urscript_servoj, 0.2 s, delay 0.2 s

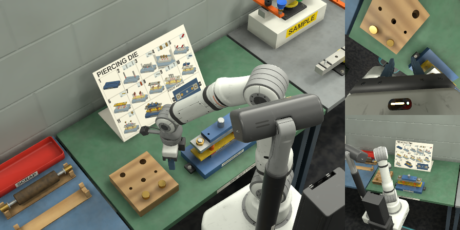R joints -33 3 134 -1 43 -16, 345 181 147, 1 -1 -100, 76 -64 1, 46. Torso joints 466. Base. Camera -519 674 1556, 56 -33 -76, -55 -83 -5
servoj([-0.5741, 0.0473, 2.3382, -0.0172, 0.7562, -0.2839])
rq_move(149)
set_torso([0.466])
set_base([0.000, 0.000, 0.0000])

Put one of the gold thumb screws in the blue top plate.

servoj([-0.6980, 0.1599, 2.3029, 0.0054, 0.6767, -0.3653])
set_base([0.000, 0.000, -0.0001])
